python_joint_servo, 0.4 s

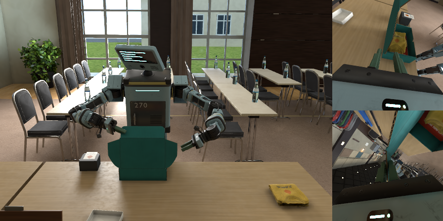R joints 62 51 -52 103 115 -37 77, 522 -124 312, 34 90 -27, -62 0 -79, 8. L joints 82 46 -77 63 139 -73 -89, 556 234 222, -2 -87 -50, -100 1 1, 33. Torso joints 498. Base. Camera 2158 99 941, -96 2 -29, 2 100 1
right.servo_j([1.085, 0.888, -0.905, 1.804, 2.001, -0.645, 1.339])
right.gripper.move(0.008)
left.servo_j([1.425, 0.799, -1.344, 1.095, 2.432, -1.269, -1.556])
left.gripper.move(0.033)
torso.move(0.498)
base.move(0.000, 0.000, 0.000)

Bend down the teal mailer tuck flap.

right.servo_j([1.072, 0.896, -0.915, 1.813, 2.005, -0.610, 1.274])
left.servo_j([1.448, 0.801, -1.382, 1.094, 2.459, -1.260, -1.567])
